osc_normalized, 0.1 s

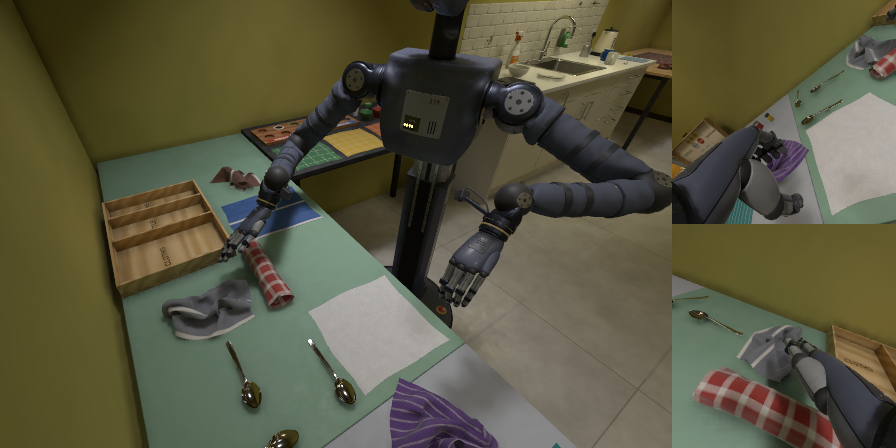R 558 -264 83, 17 31 -93, 91 -42 2, 30, tips 56 103 75, 27 143 97, 5 153 102, -18 144 97, -40 123 85. L 481 251 188, 17 0 -99, -95 27 -16, 60, tips 15 -10 124, 21 -84 126, 4 -84 125, -12 -84 121, -27 -87 109. Base. Camera 1030 285 732, -67 -42 -61, -54 84 2

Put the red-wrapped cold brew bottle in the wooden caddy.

[-0.003, 0.001, 0.004, 0.000, 0.000, 0.000, 0.37, 0.000, 0.000, 0.000, 0.000, 0.000, 0.000, 0.000, 0.000, 0.000, 0.000, 0.000, 0.000, 0.000, 0.000, 0.000, 0.000, 0.000, 0.000, 0.000, 0.000, 0.000, -0.25, 0.000, 0.000, 0.000, 0.000, 0.000, 0.000, 0.000, 0.000, 0.000, 0.000, 0.000, 0.000, 0.000, 0.000, 0.000, 0.000, 0.000, 0.000]
